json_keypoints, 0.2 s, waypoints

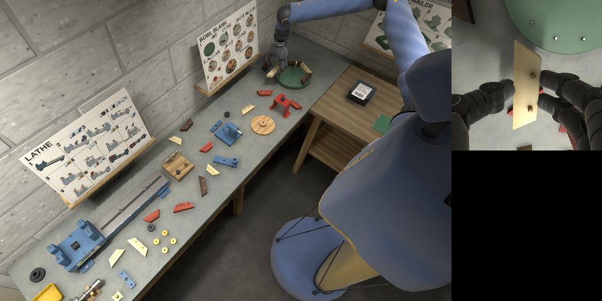R 836 -419 974, 0 1 -100, -99 -10 0, 24, tips 0 -24 176, 15 22 178, -15 22 177. Base. Camera 141 698 2106, 38 -38 -84, -71 -70 0
{"arm": {"points": [836.1, -420.1, 1094.4, 857.4, -416.8, 974.4, 814.0, -421.2, 974.5], "thumb": [0.0, -24.1, 175.9], "index": [15.2, 21.8, 177.8], "middle": [-15.2, 22.1, 177.5]}, "base": [0.0, 0.0, 0.000]}

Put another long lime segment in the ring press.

{"arm": {"points": [855.0, -467.6, 1087.3, 869.5, -465.5, 967.3, 840.8, -468.7, 967.3], "thumb": [0.0, -1.1, 166.9], "index": [15.2, 2.6, 170.3], "middle": [-15.2, 5.1, 171.4]}, "base": [0.0, -0.1, 0.000]}
